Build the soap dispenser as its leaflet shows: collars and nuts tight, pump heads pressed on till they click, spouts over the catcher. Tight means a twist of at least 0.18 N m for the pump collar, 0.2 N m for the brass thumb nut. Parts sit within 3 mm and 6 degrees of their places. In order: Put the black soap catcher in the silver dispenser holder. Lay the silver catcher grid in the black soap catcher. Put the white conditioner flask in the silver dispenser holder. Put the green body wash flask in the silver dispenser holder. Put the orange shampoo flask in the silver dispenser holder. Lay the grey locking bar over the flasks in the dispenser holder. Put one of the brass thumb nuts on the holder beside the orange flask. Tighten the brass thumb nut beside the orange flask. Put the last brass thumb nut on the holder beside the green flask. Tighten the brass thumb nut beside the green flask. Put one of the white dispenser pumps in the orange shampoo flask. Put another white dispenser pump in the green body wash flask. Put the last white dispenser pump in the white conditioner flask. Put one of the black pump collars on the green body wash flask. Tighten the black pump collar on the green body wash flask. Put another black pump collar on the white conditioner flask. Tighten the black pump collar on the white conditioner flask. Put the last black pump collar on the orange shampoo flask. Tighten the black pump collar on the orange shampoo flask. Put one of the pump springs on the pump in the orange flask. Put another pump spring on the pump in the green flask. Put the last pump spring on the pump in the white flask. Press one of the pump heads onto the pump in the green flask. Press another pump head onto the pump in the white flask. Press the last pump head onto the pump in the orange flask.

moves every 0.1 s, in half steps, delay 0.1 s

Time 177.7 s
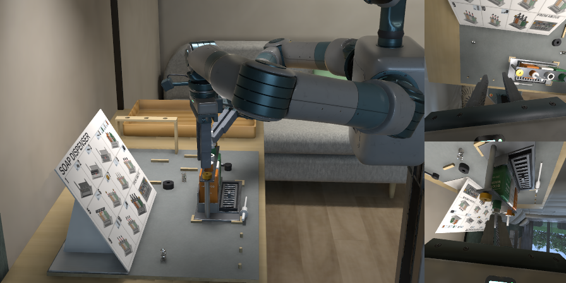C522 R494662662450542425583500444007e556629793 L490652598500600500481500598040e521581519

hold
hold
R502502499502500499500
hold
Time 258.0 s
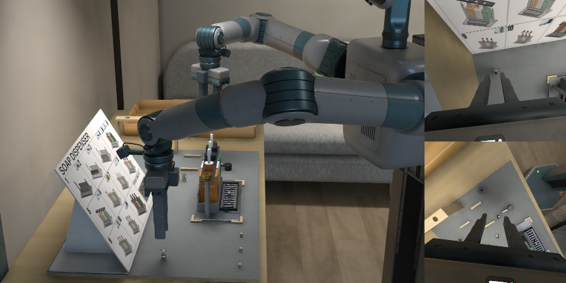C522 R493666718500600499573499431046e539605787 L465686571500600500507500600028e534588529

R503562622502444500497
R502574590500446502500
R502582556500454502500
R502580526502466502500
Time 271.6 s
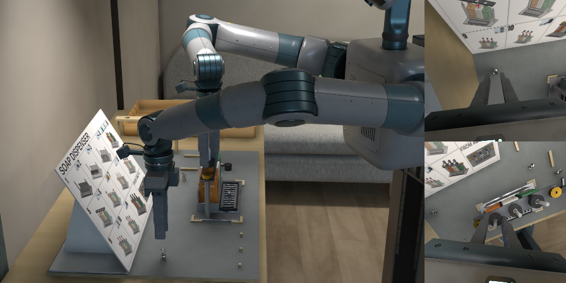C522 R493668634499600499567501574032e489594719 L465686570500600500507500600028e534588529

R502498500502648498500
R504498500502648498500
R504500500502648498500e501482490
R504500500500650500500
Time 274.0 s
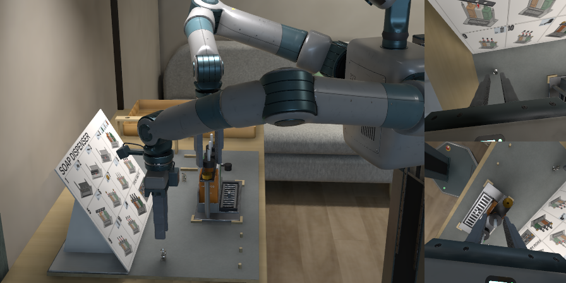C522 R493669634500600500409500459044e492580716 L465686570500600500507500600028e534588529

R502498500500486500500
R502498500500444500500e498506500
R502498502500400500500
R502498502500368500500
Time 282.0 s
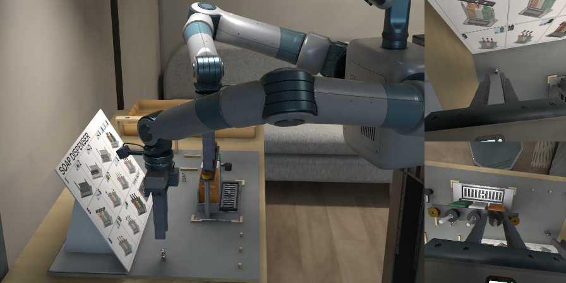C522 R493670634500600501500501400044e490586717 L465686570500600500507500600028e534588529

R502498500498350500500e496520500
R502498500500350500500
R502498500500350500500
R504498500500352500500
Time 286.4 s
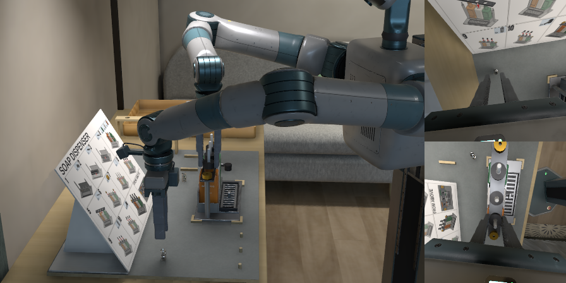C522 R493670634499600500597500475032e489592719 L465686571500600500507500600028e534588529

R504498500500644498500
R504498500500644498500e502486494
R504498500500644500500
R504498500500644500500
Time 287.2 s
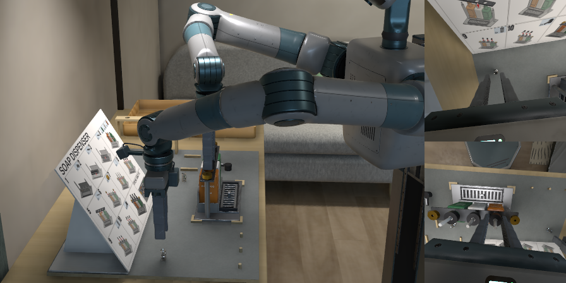C522 R493670634500600500481500402033e490586718 L465686570500600500507500600028e534588529

hold
hold
hold
R502498502500504500514 L504518502500498500500
R502498502500504500512 L506540502
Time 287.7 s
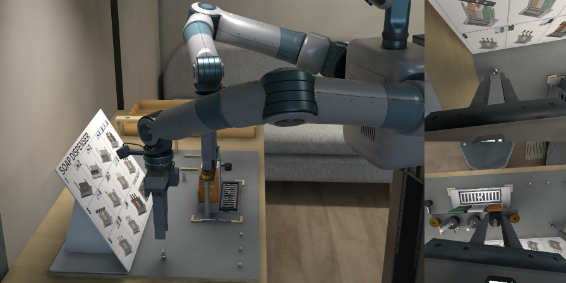C522 R493670634500600500474500404033e490586718 L465686570500600500507500600028e534588529

L506564500
R502496500 L502576500
R502476500 L502572498
R502454500 L502558498
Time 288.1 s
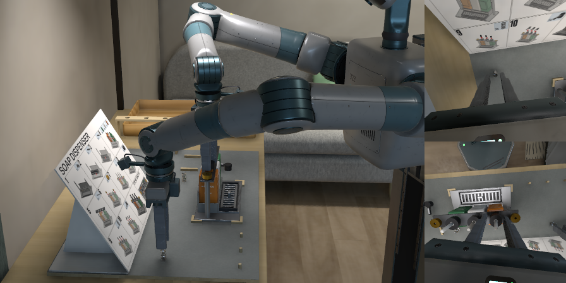C522 R493670634500600500472500404045e490586718 L465695571500600500506500600028e532593530

R502436500 L502534500
R504434500
R504452500
hold
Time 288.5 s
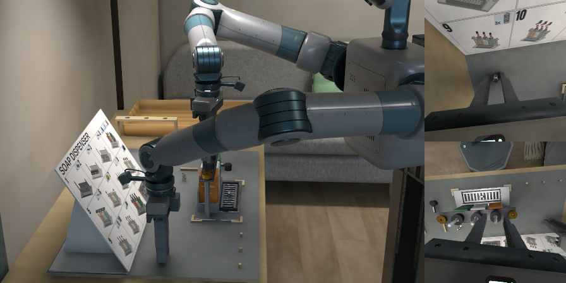C522 R493662634500600500472500404045e492581719 L465703571500600500506500600028e531598530

hold
L502498498500500500482
hold
hold
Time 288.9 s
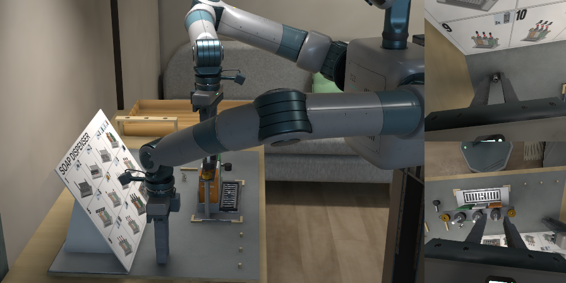C522 R493659634500600500472500404045e492580719 L465703570500600500506500600016e531598530

L502498500500500502496
hold
L502498500
L502498500500500500500
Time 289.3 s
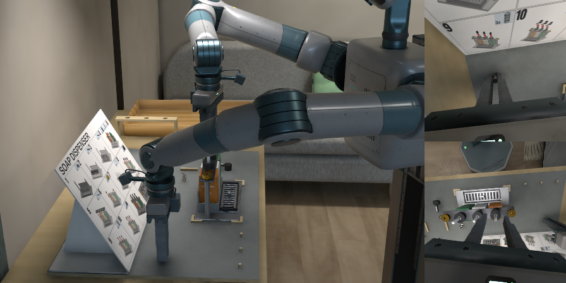C522 R493659634500600500472500404045e492580719 L465703570500600500506500600013e531598530

hold
hold
R502480500
R502464502500500502503
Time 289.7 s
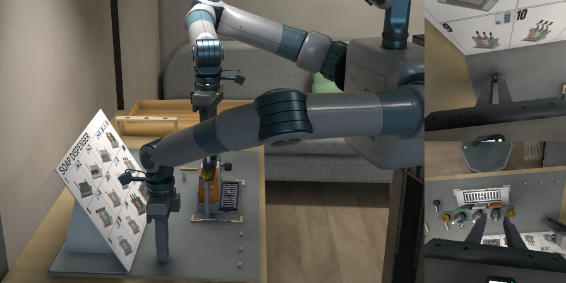C522 R493659634500600500472500404045e492580719 L465703570500600500506500600013e531598530

R499460510
R494468525500500500496 L504494502
R480484554 L507476508
R466498583500502500496e521514577 L509454517e501470508
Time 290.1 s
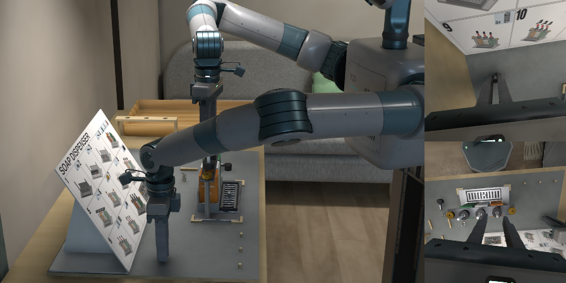C522 R492653638500600500472500404041e494578723 L465702571500600500506500600013e531597530

R457512607 L519430543e501452516
R454518622500504500496 L533414570e500438526
R453524626 L543406591e500432534
R453528626502502500497 L547404599e501432540
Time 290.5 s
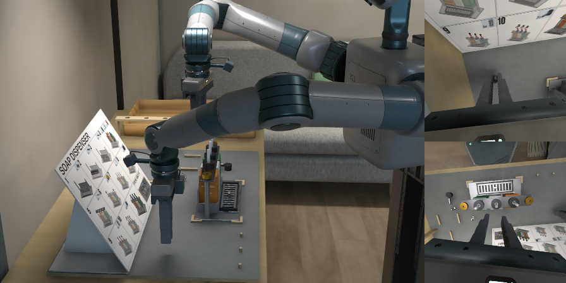C522 R485655653500600499471500404033e498581735 L468692578499600500506500600013e532590531

R452536622502502500500 L547406603e499436546
R454544616 L548408605e500438550
R457562603500504502500 L549408605e500440554
R466582587 L549410605e502442558
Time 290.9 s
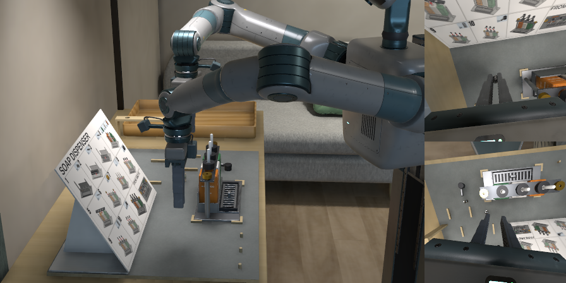C522 R476661673501600500470500405030e505588752 L475677595499600500506500600013e532578538

R480602556502504502500 L551408605e504442560
R490610527502502502503 L549408603e504444564
R498598506 L549408603e507446566
R502576500500500502495 L547410603e507450568
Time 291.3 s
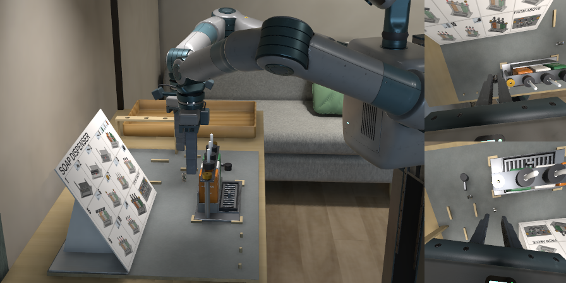C522 R472678682501600500468500405033e508596759 L483662612499600500506500600013e533567548

R504546500 L547416601e507454570
L543424597e507460570
R502506498500500500505 L535450576
L526476554
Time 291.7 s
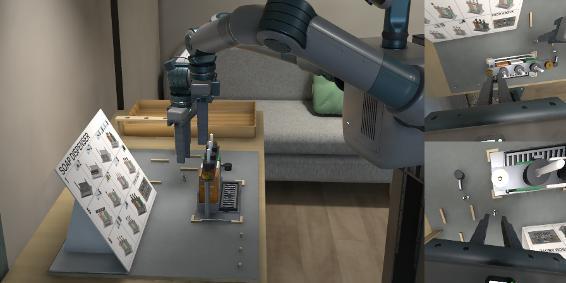C522 R473686683500600500468500405033e507600758 L490648629500600500506500600013e535559559

L516494527
L509500511
hold
R504496500
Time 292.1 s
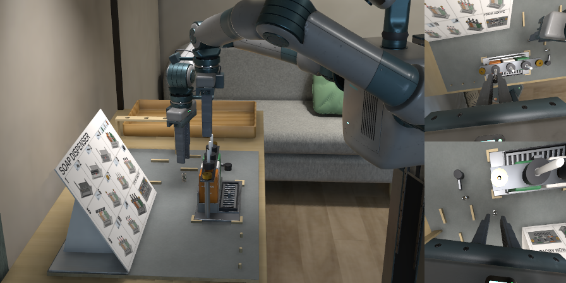C522 R472686682500600500468500405028e506601758 L492647634500600500506500600013e535557564

hold
hold
hold
hold
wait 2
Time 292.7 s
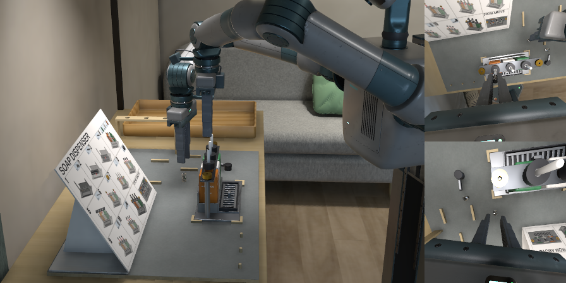C522 R473686682500600500468500405028e507600758 L492647634500600500506500600013e535557564

R502496498
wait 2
R502498498 L504516498
L506534498
L506540498
L504530500
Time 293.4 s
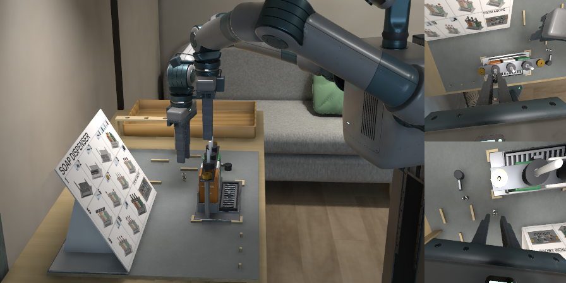C522 R472686682500600500468500405028e507600758 L492650634500600500506500600013e534558564

L504518498
L504512500
L504510498
L502508498
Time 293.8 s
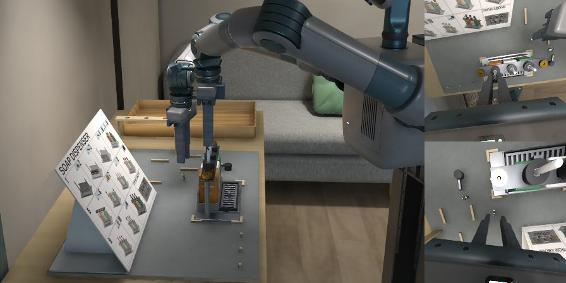C522 R472686682500600500468500405028e506600758 L492654634500600500506500600013e533560564

hold
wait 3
L504500500
hold
L504504500
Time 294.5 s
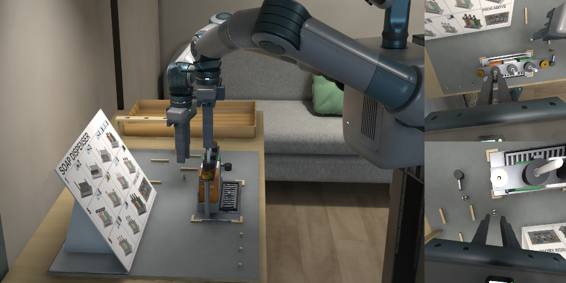C522 R472686682500600500468500405028e506600758 L492655634500600500506500600013e533561564

L504506498
L504508498
L504508498
L502506498
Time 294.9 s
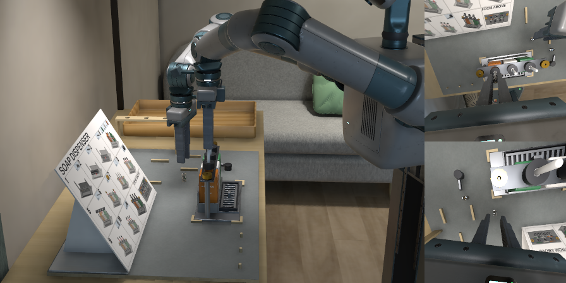C522 R472686682500600500468500405028e506600758 L492656634500600500506500600013e533561564

hold
hold
hold
L504516498e494508506
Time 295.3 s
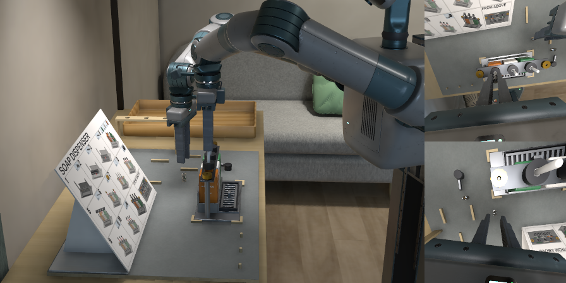C522 R472686682500600500468500405028e506600758 L492657634500600500506500600013e532562564

L504534498e490518507
L504544498e486524507
L504540498e486524505
L504528498e490518503
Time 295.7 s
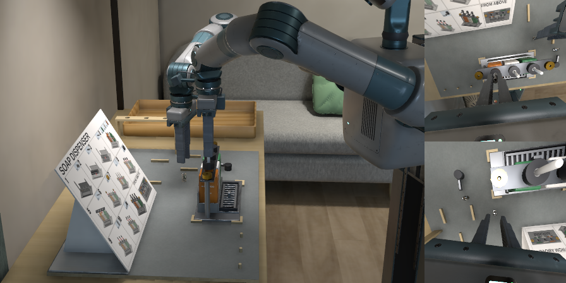C522 R472686682500600500468500405028e507601758 L492662634500600500506500600013e531563565

L504516498e492514503
L504508500e496510502
Le496508502
hold
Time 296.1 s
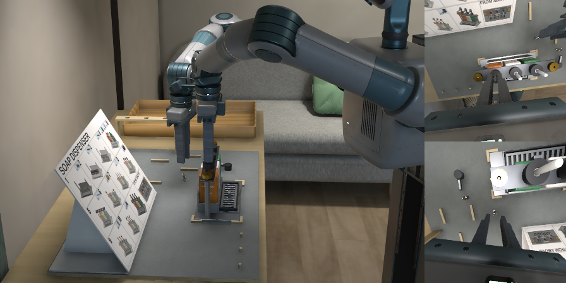C522 R472686682500600500468500405028e507601758 L493666634500600500506500600013e530565565

L502498498
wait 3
R504518498 L504498498500500500515
R504540500 L504498498500500500512
R504564500
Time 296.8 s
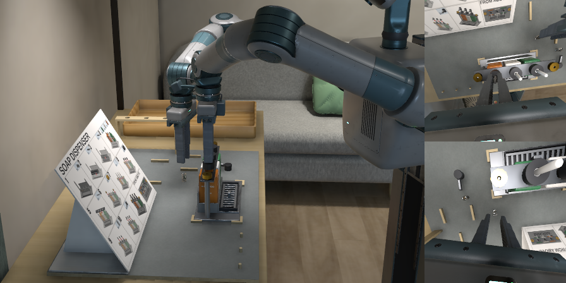C522 R472687682500600500468500405028e506602758 L493666634500600500506500600028e530565565

R504576502 L502494500
R502570500500500502500 L502474500
R504556500 L502452500
R504534498 L502436498
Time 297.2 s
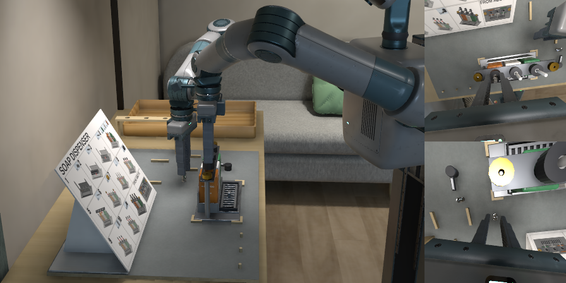C522 R473698683501600500468501405028e505606757 L493665634500600500506500600025e530565565

L504436498e514474497
L504454498e510482499
Le504492502
hold
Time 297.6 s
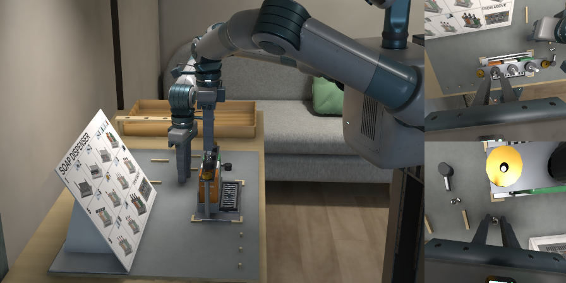C522 R473703682500600500468500405028e505608757 L493655634500600500506500600025e533560564

R502498500500500500481
L502498498
hold
hold
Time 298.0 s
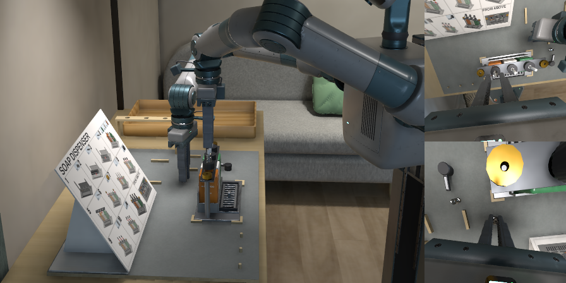C522 R473703682500600500468500405013e505608757 L492654634500600500506500600025e533560564

hold
hold
R502478498 L511488485500500500504
R502456498e502476500 L520480469500500500503
R502422498 L536478439
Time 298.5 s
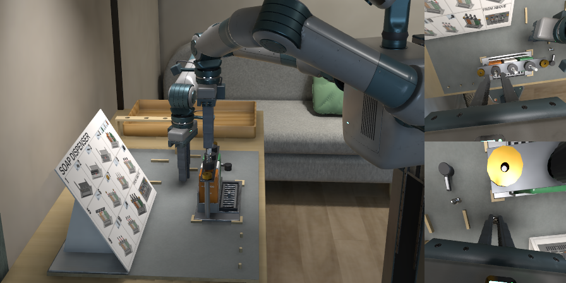C522 R473701683500600500468500405013e505608757 L493654633500600500506500600028e533560564

R506398496 L552484414e534474419
R513382489 L563490395e543474401
R525376478 L566494385500500500504e549478394
R536380467 L568498385e552486390
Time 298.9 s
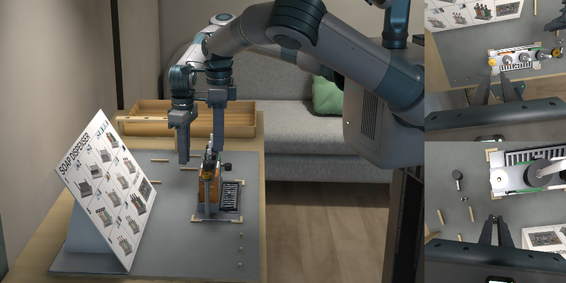C522 R473685682499600500468500405013e506601758 L501652620500600500506500600029e539555552

R545384459 L568498383e557490392
R553390452 L570500383e563494391
R559394450 L570500383500500498504e567500393
R560398448 L570502383e573504393
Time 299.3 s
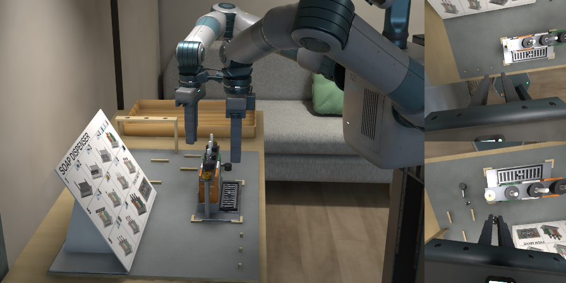C522 R482665674499600500468500405013e507590755 L513652599499600500506500600036e552552529

R561404450 L568502381e577508394
R559414450 L568500383e583512396
R553426454 L568502385500500498503e587518400
R544450465 L568502387e591524403
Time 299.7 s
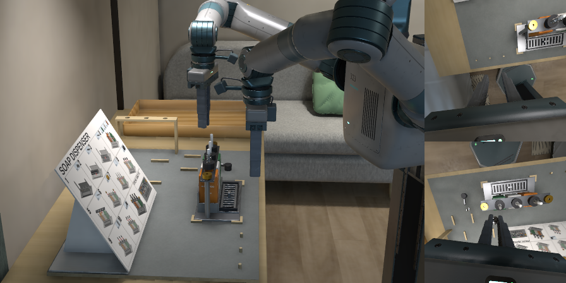C522 R491650666499600500468500405013e506581750 L524652579500600501507499600039e566554511

R530472476 L567502393e592526411
R519488487 L556502412
L542500435498500500500
L523500462
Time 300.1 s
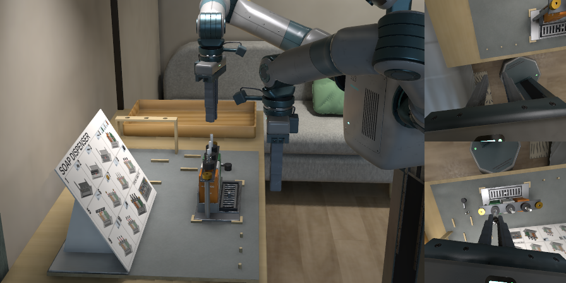C522 R495647663500600500468500405013e505578747 L532652565500600501507499600039e578557500

L511498481498500500504
hold
L502498500
L502498500500500500497
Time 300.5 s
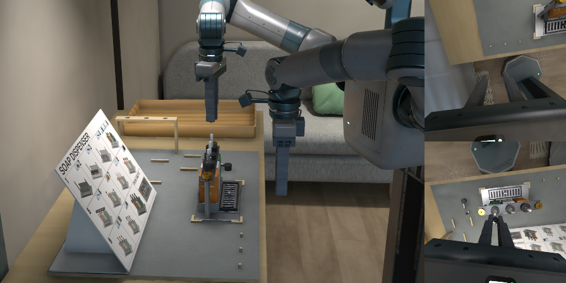C522 R495647663500600500468500405013e505578747 L534652562500600501507499600043e583559496

hold
hold
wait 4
R502500502 L502498502
hold
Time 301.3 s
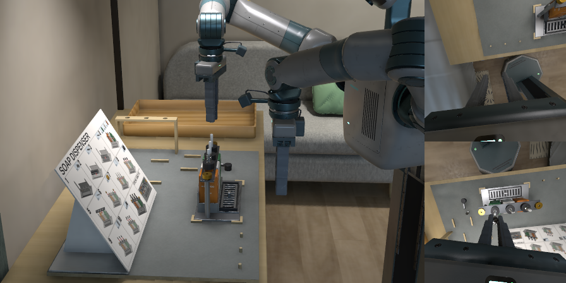C522 R495647663500600500468500405013e505578747 L534652562500600501507499600040e583559496

hold
R502516502
R502534502
R502538502
R500530500
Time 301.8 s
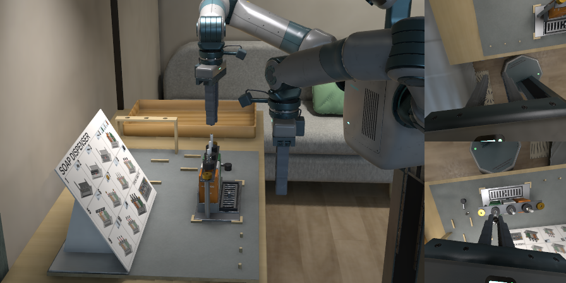C522 R495650663500600500468500405013e505579747 L534652562500600501507499600040e583559496

R502520500
R502514500
R504510500
R502508500
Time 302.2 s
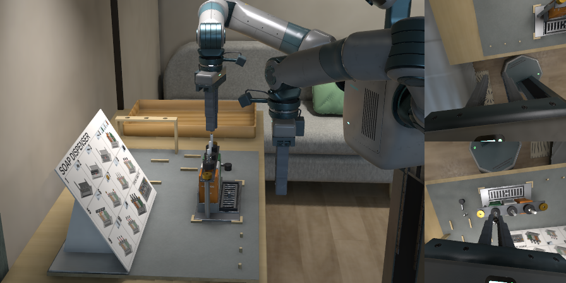C522 R495654663500600500468500405013e504582747 L534652562500600501507499600040e583559496

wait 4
R504498500
R504500500
R504502500
R502506500
